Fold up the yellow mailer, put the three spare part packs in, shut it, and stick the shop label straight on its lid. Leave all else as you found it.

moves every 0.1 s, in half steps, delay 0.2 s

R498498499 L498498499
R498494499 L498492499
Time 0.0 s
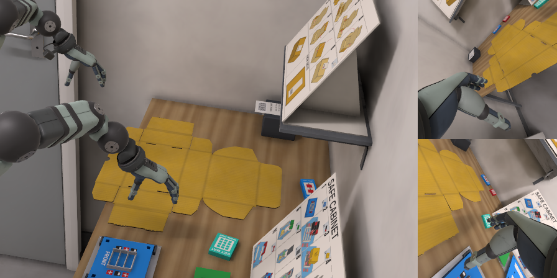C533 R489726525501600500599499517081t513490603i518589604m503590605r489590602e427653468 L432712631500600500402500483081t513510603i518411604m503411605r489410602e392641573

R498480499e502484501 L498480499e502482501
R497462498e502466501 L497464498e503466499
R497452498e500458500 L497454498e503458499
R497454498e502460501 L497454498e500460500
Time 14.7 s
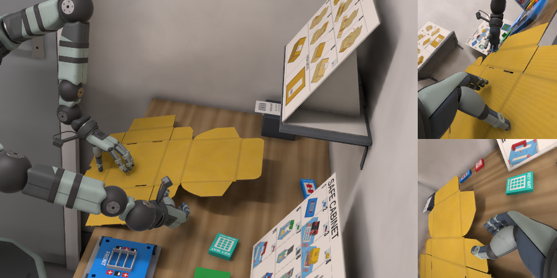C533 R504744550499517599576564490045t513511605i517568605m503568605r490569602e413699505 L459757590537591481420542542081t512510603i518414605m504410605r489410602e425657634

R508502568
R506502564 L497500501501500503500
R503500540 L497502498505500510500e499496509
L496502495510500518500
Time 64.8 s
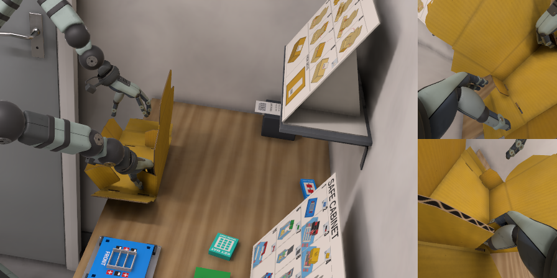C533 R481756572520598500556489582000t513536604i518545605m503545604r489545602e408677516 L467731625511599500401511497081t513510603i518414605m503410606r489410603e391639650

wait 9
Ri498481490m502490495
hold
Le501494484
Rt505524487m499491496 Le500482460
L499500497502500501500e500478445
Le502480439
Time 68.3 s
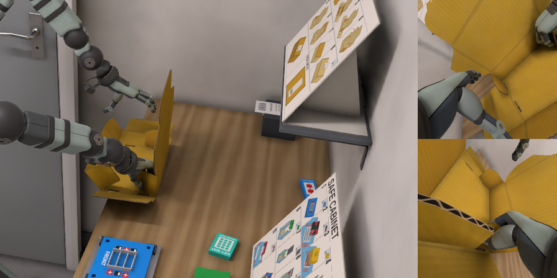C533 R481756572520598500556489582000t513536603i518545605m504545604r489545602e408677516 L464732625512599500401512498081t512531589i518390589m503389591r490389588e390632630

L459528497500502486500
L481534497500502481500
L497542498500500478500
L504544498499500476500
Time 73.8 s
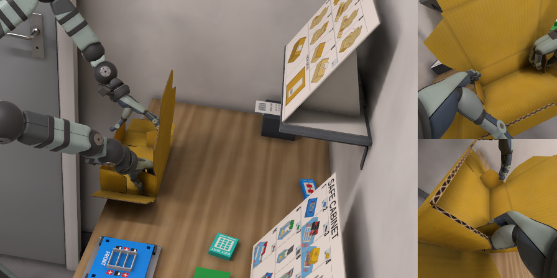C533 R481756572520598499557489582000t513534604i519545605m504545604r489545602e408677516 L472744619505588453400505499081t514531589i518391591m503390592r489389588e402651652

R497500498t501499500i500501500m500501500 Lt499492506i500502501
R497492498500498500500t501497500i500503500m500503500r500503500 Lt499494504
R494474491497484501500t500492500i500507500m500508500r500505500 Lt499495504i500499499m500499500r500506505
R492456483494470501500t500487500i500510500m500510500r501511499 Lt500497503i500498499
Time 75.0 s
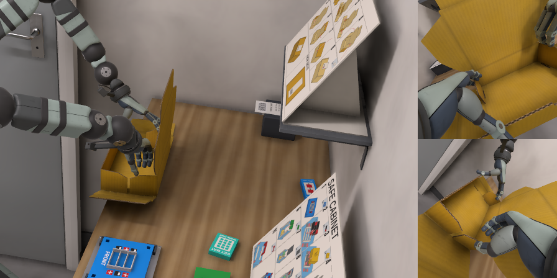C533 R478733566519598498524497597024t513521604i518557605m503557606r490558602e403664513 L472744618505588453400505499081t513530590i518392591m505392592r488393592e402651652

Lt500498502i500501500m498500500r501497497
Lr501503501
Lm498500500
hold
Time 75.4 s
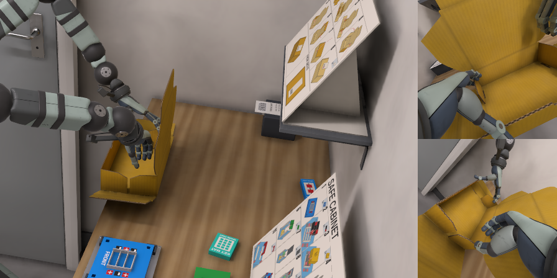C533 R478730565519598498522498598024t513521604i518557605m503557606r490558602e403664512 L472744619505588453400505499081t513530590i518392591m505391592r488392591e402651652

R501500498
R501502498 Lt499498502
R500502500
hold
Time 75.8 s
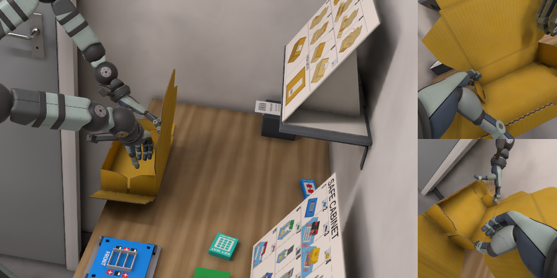C533 R478730565519598498522498598024t513521604i518557605m503557606r490558602e403664513 L472744619505588453400505499081t513530591i518393591m505391592r488394592e402651652

hold
Lt499499501
R496500488503506502500t500497500i500504500m500504500r500503500
R490500472512518508500t500493500i500507500m500507500r500507500
R486498460518528509500t500490500i500510500m500510500r500510500 Lt499499500i500499500
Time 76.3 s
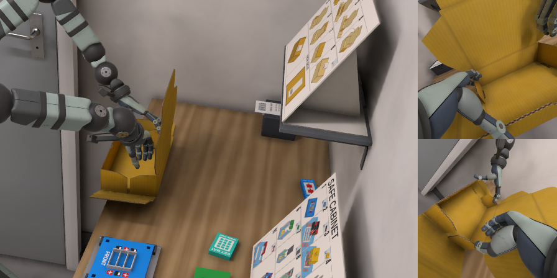C533 R478730565519598498522498597024t513521604i518557605m503557606r490558602e403664512 L472744619505588453400505500081t514529591i518393591m505391592r488394592e402651652

R485498457519530510500t500488500i500511500m500511500r500511500
R484498459518530512500t500488500i500512500m500512500r500512500
R483500460518530512500t500488500i500512500m500512500r500512500e485504440
R485500461518532512500
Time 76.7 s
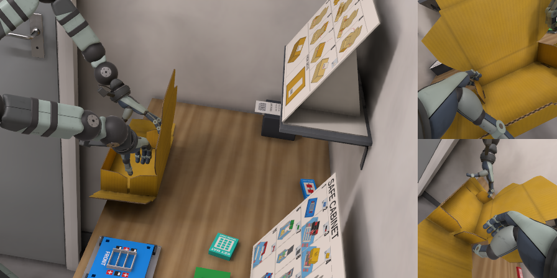C533 R475730557512599508542488590045t513511604i518568605m503568606r490569602e400662500 L472744618505588453400505500081t513530590i518392591m505391592r488394592e402651652

R485502461518530512500
R485500461519530510500
R485502461519530510500t500499500
R485502464518530512500
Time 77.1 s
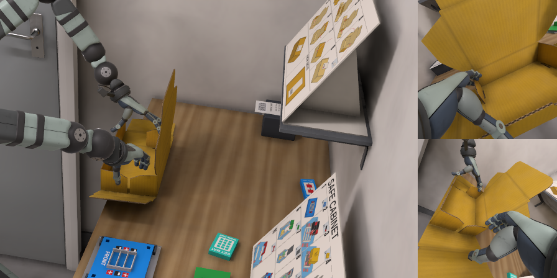C533 R472730550506598520563481575065t513501604i518578605m503578606r490579602e396662487 L472744618505588453400505499081t513530590i518392591m505391592r488394592e402651652

R485502464518530512500
R485502464518530512500
R487504465518530512500
R489504466518530509500
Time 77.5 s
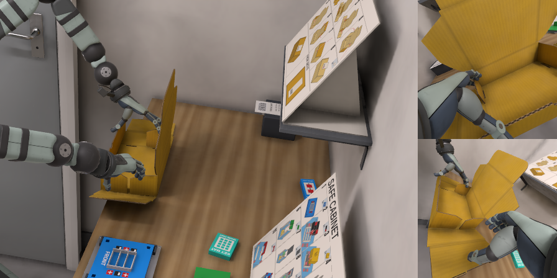C533 R468731542504594533580478555066t513500604i518578605m503579606r490579602e391664477 L472744618505588453400505500081t513530590i518392591m505391592r488394592e402651652

R487506465519530510500
R489506466518530512500
R489508469518530512500
R490512472518530512500
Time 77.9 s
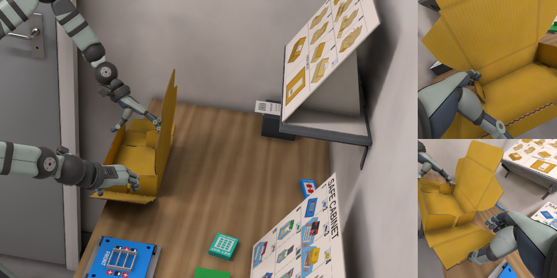C533 R466732535505589545592479532066t513500604i518578605m503579606r490579602e385666469 L472744618505588453400505499081t513530590i518392591m505391592r488394592e402651652

R491516470518530512500
R491520473518530512500
R493526478517530511500
R497532486518530509500
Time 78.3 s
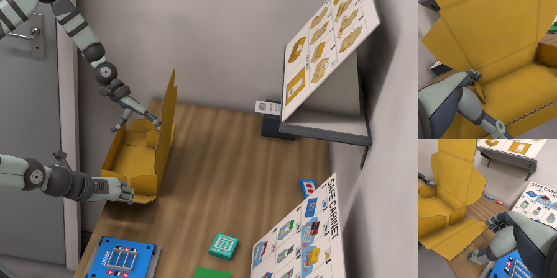C533 R464735528510582557599486504066t513500604i518578605m503579606r490579602e382670463 L472744618505588453400505499081t513530590i518392591m505391592r488394592e402651652

R499536497519530510500
R500532507515524510500
R501522520507512504500
R503516528
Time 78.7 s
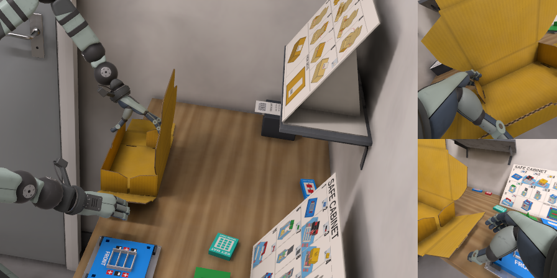C533 R464742527517575564598494481066t513500604i518578605m503579606r490579602e382674462 L472744618505588453400505499081t513530590i518392591m505391592r488394592e402651652

R503514528
R504502527496498499500e518502516
R503480528490498501500
R502464525486498503500
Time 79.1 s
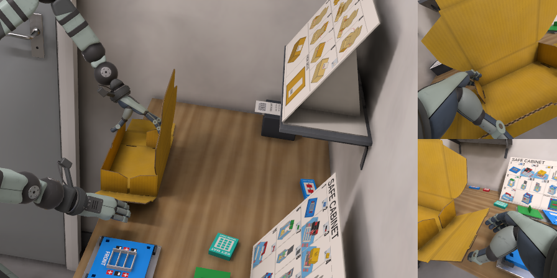C533 R464745533517575564598495480066t513500604i518578605m503579606r490579602e387675466 L472744618505588453400505499081t513530590i518392591m505391592r488394592e402651652

R503458528485496505500
R503462528485496505500
R503468528486496503500i499500500
R503470528486496503500
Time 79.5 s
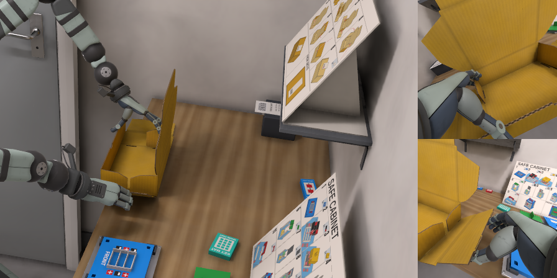C533 R465737539514581557598495483066t513500604i518578605m503579606r490579602e389666473 L472744618505588453400505499081t513530590i518392591m505391592r488394592e402651652

R505472529486496503500
R505474529486496503500
R504478531485494505500
R504480534486494503500i501501500
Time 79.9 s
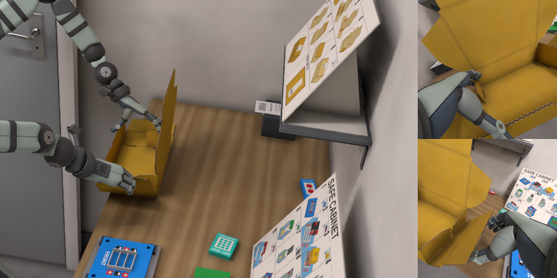C533 R466731545511587548599495486066t513500604i517578605m503579606r490579602e391659482 L472744618505588453400505499081t513530590i518392591m505391592r488394592e402651652

R504482534486496503500
R505482537486494503500
R505486539489494502500
R505488539489494502500
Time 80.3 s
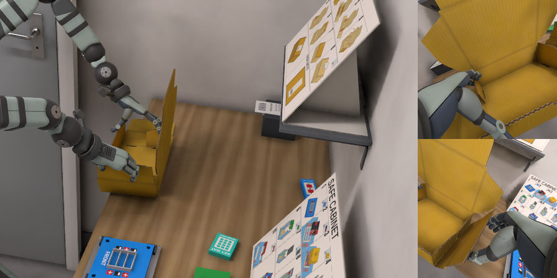C533 R467726553506592538600497491066t513500604i517579605m503579606r490579602e393654492 L473744618505588453400505499081t513530590i518392591m505391592r488394592e402651652

R504488538489494502500
R504492531492494502500
R503496514
Ri501499500
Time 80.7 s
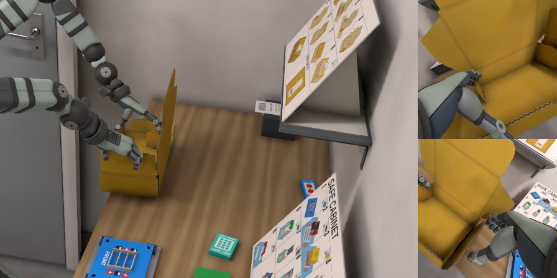C533 R467724560504595532600498495066t513500604i517579605m503579606r490579602e395652502 L473744618505588453400505499081t514530590i518392591m505391592r488394592e402651652

hold
R498500499
hold
R499502504501490496500t500498500i500502500m500502500r500502500
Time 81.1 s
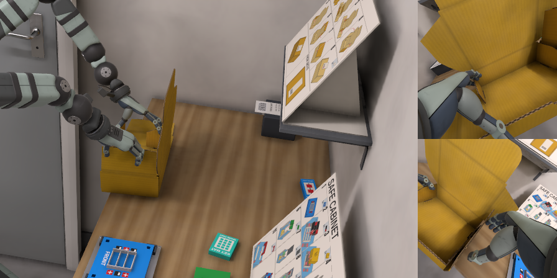C533 R468724561503595531600498496066t513500604i518579605m503579606r490579602e395652502 L473744618505588453400505499081t514530590i518392591m505391592r488394592e402651652

R500508512502472487500
R500512514502460482500i500502500e508526467
R501512517503458481500e510532466
R502516518502454479500t500499500i501502500m500501500r500501500
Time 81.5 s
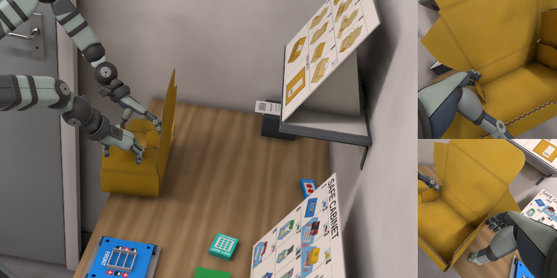C533 R468725563505595532599492509069t513498604i518580605m503580606r490581602e396654499 L473744618505588453400506499081t514530590i518392591m505391592r488394592e402651652

R503522517496450476500
R503526517495448475500r500501500
R505528518495446475500
R506530513495448475500t500501500i502499500r500499500
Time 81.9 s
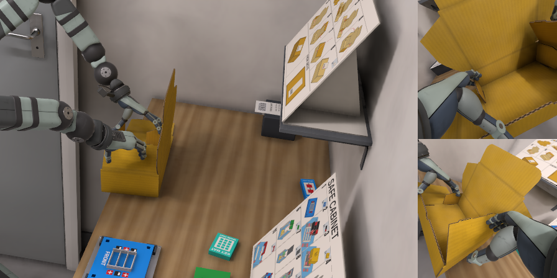C533 R469730568510594533584475548072t513497604i517583605m503581606r490582602e398661494 L473744618505588453400505499081t513530590i518392591m505391592r488394592e402651652

R505534510494452477500i501498500r500499500
R506536509492454476500
R506536509492454476500i500497500
R504536508485454478500t500503500i500496500m501497500r500497500
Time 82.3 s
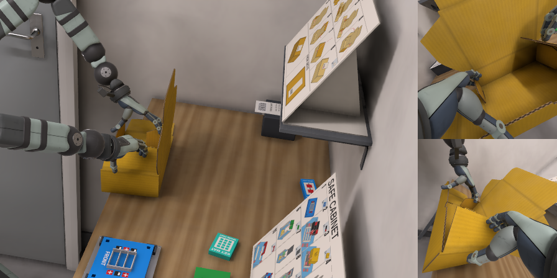C533 R470736570514593533559465573071t513498604i518582605m503581606r490581602e402670495 L473744618505588453400505499081t514530590i518392591m505391592r488394592e402651652

R502538504472454477500t500504501i499497501m501499500
R500538500463460480500t500513501i499493501m501496500r500494500
R497536498458474484500t501523499i499487501m500492500r500495500
R495532497453486488500t501519499i500488501m500494500
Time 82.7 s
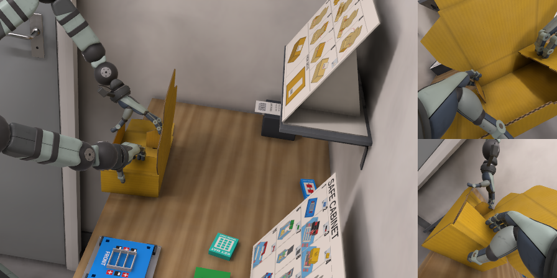C533 R472743571521595524524471593067t513501605i517579605m503581605r490578602e406673503 L473744618505588453400505499081t514530590i518392591m505391592r488394592e402651652

R493528493448494492500t500505500i501495500m500498500
R493520493457500496500t500506499i501491499m500494500r500497500
R497510493479502498500t500505499i501492499m500493500r500494500
R500502493t500502499i501494499r500491500
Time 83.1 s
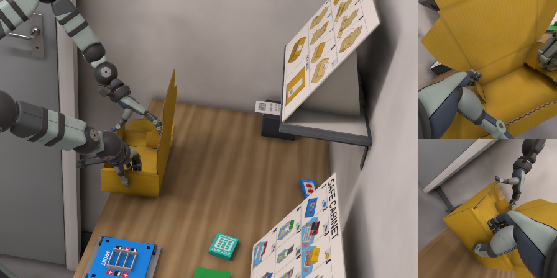C533 R471750570528596493512504599044t513516605i517571606m503575605r490574602e404666518 L472744618505588453400505499081t514530590i518392591m505391592r488394592e402651652

Rt500503499i501494499m500494499r500489500
Rt500504499i500494499m500495499r500491500
Rt500503500
Rt500504500i500494500r500497500
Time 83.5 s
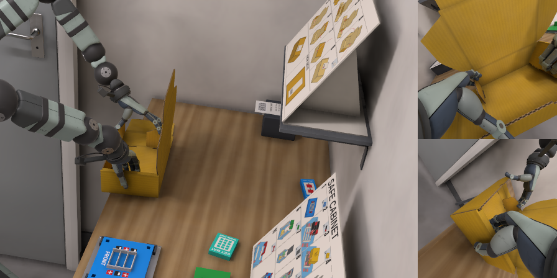C533 R471750569528595488513509599034t513519604i518566605m503566605r490564602e404666519 L473744618505588453400505499081t514530590i518392591m505391592r488394592e402651652

Rt500503500i500495500r500498500
R500500500494500498500t501507498i500493499m500498500
R499504502482498498500t501509498i500493499m500498500
R499506502481498500500t501511498i500492499m500496500r500498500
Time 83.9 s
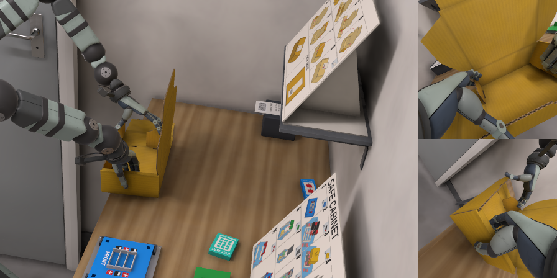C533 R471750569528595487514509599032t513520604i517564605m503564604r490560602e404665520 L472744618505588453400505499081t514530590i518392591m505391592r488394592e402651652

R497504501t501511498i500492499
R498502496501500498500t501513497i500493499m500496500r500498500
R498502496506500499500t501514496i500493499m500496500r500498500
R498502496t501515496i500492499r500497500
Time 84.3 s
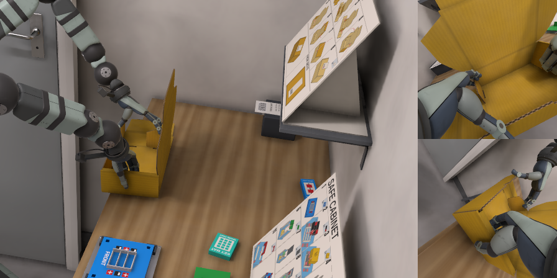C533 R471751568529593478513519597024t513523604i517559605m503560604r490558602e403665523 L473744618505588452400505499081t514530590i518392591m505391592r488394592e402651652

R497502498504498501500t501515495i500491498m500496499r500497500
R497500498507498500500t502515496i500491498m500496499r500497500
R498500499507500500500t502515495i500491498m500496499r500497500
Rt503515495i500492498
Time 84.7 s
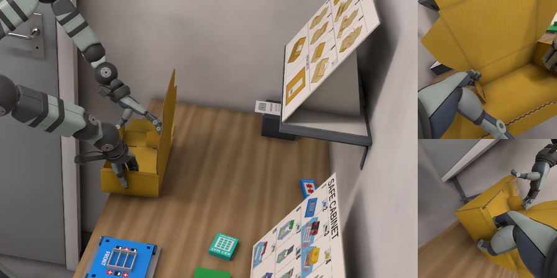C533 R471751567529594481513516598014t512528603i518555605m504556604r490555602e403665521 L472744618505588453400505499081t514530590i518392591m505391592r488394592e402651652

R498502503503500499500t503516494i499491498m500497500r500497500
Rt503517493i499491497m500497499
Rt503518492i499491497m500496499r500498500
Rt503519492i500491497m500496499r500498500
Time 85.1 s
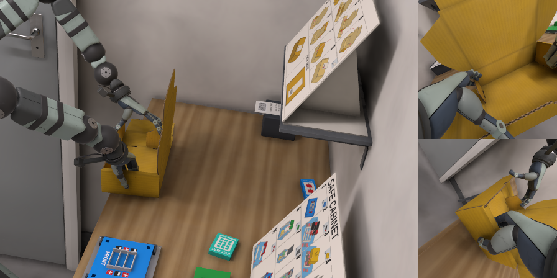C533 R471751566530594483514513598007t513532602i517550604m504552603r490552602e404665520 L472744618505588453400505499081t514530590i518392591m505391592r488394592e402651652

Rt503520492i500490497
Rt504521490i500490496r500498500
R497502505502498501500t504521491i499489496m500496499r500496498
R498508503506498502500t503518493i499492497m500497499
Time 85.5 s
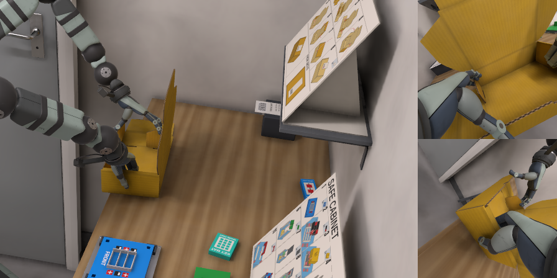C533 R471751566530594483514513598005t512532603i518549604m503550603r490550602e404665520 L472744618505588453400505499081t514530590i518392591m505391592r488394592e402651652

R499514502509500504500t503515495i500493498m500498500r500497499
R498516499511500505500t503513495i500495498m500499500r500499500
R498522499511500505500t503512496i500496499
R498524499510500507500
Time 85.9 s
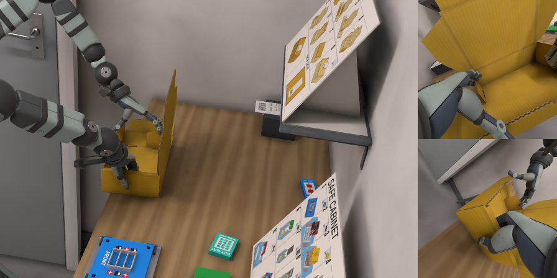C533 R471751566529595488513509599005t512532603i517549604m503550604r489549602e405667517 L472744618505588453400505499081t515530590i518392591m505391592r488395592e402651652

R498524496508500505500t503511496i500497499m500500499
hold
Ri500497499
Rm500499500
